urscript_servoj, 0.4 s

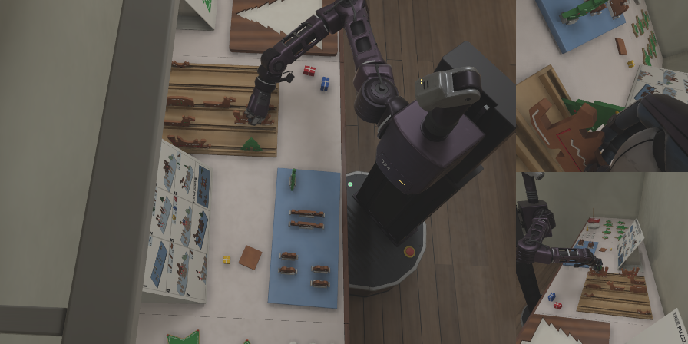R joints 95 126 -116 120 105 -37 -80, 265 -431 87, 32 -25 -91, 62 78 0, 3, tips 12 32 104, 19 48 105, 5 48 104, -8 34 49, -17 33 44. Torso joints 654. Base. Camera 702 163 1485, -23 -29 -93, -80 60 0
servoj([1.6645, 2.1929, -2.0194, 2.1009, 1.8366, -0.6490, -1.3976])
rq_move(245)
set_thumb([0.012, 0.032, 0.104])
set_index([0.019, 0.048, 0.105])
set_middle([0.005, 0.048, 0.104])
set_ring([-0.008, 0.034, 0.049])
set_little([-0.017, 0.033, 0.044])
set_torso([0.654])
set_base([0.000, 0.000, 0.0000])

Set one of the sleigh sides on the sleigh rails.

servoj([1.5908, 2.1150, -1.8340, 2.2143, 1.6389, -0.6553, -0.9678])
rq_move(255)
set_thumb([0.014, 0.047, 0.098])
set_index([0.018, 0.040, 0.101])
set_middle([0.004, 0.041, 0.101])
set_ring([-0.009, 0.035, 0.048])
set_little([-0.018, 0.035, 0.042])
set_base([0.000, 0.000, -0.0002])
